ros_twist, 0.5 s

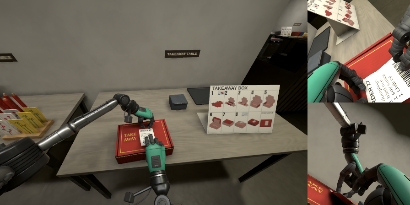R 395 -11 903, 86 7 -51, 51 2 86, 23, tips 14 26 124, 24 63 125, 7 63 125, -10 40 65, -21 39 58. L 508 -1 880, -1 2 -100, -18 98 2, 11, tips 15 -33 124, 24 -59 125, 6 -60 125, -10 -40 66, -21 -39 59. Base. Head -5 35. Camera 118 -7 1366, 77 -7 -63, -9 -100 1

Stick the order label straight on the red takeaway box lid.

right_twist: {linear: {x: -0.063, y: -0.020, z: 0.026}, angular: {x: -0.05, y: 0.09, z: -0.03}}
right_gripper: {position: 0.036}
right_thumb: {thumb_x: -0.001, thumb_y: -0.008, thumb_z: 0.000}
right_index: {index_x: 0.000, index_y: 0.008, index_z: 0.000}
right_middle: {middle_x: 0.000, middle_y: 0.006, middle_z: 0.000}
right_ring: {ring_x: 0.000, ring_y: 0.000, ring_z: 0.000}
right_little: {little_x: -0.001, little_y: 0.000, little_z: 0.002}
left_twist: {linear: {x: 0.000, y: 0.000, z: 0.000}, angular: {x: 0.00, y: 0.00, z: 0.00}}
left_gripper: {position: 0.014}
left_thumb: {thumb_x: 0.000, thumb_y: 0.000, thumb_z: 0.000}
left_index: {index_x: 0.000, index_y: 0.000, index_z: 0.000}
left_middle: {middle_x: 0.000, middle_y: 0.000, middle_z: 0.000}
left_ring: {ring_x: 0.000, ring_y: 0.000, ring_z: 0.000}
left_little: {little_x: 0.000, little_y: 0.000, little_z: 0.000}
cmd_vel: {linear: {x: 0.000, y: 0.000}, angular: {z: 0.000}}
head: {pan: 0.00, tilt: 0.00}
